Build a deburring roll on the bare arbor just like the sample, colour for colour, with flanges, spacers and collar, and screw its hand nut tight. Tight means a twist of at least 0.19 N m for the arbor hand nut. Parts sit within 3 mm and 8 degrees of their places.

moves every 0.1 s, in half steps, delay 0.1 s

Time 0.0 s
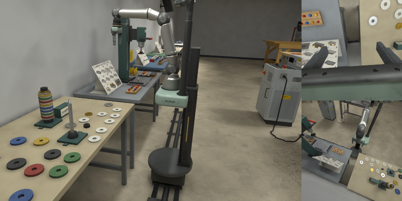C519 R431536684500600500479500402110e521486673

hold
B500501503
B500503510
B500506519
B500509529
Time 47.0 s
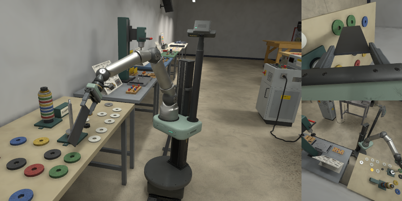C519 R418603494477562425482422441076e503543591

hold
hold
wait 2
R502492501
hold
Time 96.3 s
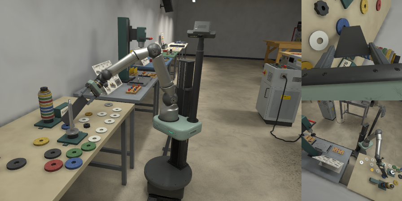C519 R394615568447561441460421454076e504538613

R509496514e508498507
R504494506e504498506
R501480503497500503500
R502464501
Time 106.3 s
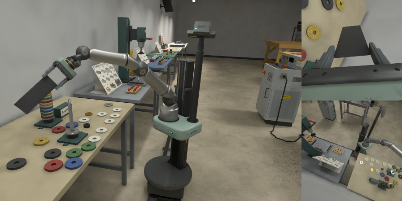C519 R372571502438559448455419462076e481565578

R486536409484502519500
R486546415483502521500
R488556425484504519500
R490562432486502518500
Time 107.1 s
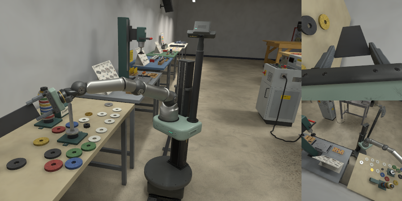C519 R366598467425531442475405481076e479590559

R496560473494502510500
R496552481495502509500
R497538490
R500526496496500505500
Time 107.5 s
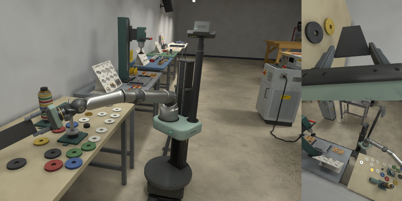C519 R365613461422525443480403485076e479601554

R501510498
hold
hold
hold
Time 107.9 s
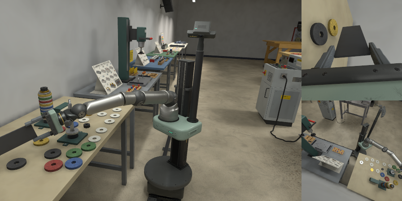C519 R365617460422524443480403486076e479603553

hold
hold
R499494502
hold
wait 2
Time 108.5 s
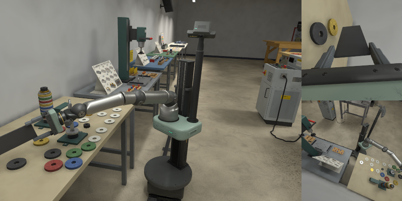C519 R365617460422524443481403486076e480602553

R493508497496500505500
R488522493
R486540492
R490540492
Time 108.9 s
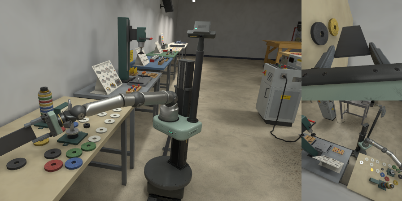C519 R364621460422524443481403486076e477607554

R493538497
R498526499
R502506501
R498496506499504504500
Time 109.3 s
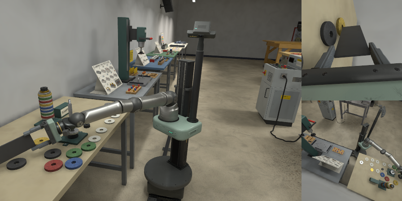C519 R362629459422524443481403486076e475615554

R496492511499508502500
R496492516500510500500
R498490521501512498500
R503486527501516496500
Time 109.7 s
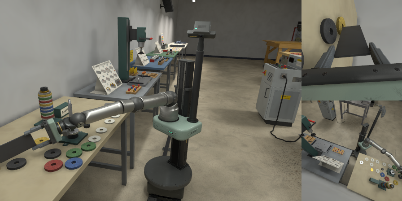C519 R362629461419525447480403486076e477614552

R503484531501520496500
R504482534502522494500
R503482536502520494500
R504482540502520494500
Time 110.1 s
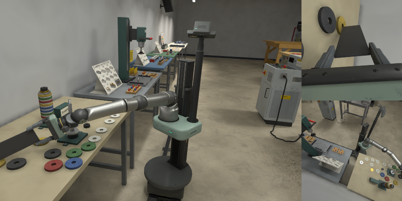C519 R363626468414531460472405487076e483609549

R503482542501522496500
R504484540501522496500
R504486538499522497500
R504490538498522499500
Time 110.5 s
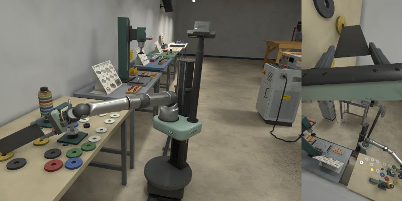C519 R364624477411538476463408490076e487606547

R507494533499520502500
R507494526500516504500
R504496519500512504500
R502494511499508504500
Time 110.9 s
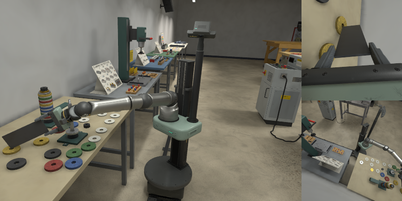C519 R365623485409540490460409496076e490605545

R502496507498506506500
R500492504
R500480500502500505500
R500466500
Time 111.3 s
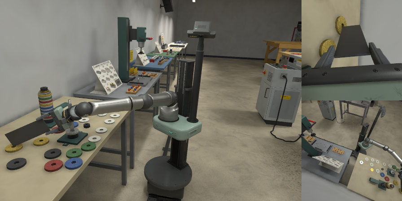C519 R365623486409540494460408499076e491606545

R507464498
R515466495500496506500
R520456488500492506500e526460495
R522444487499488508500e529452498
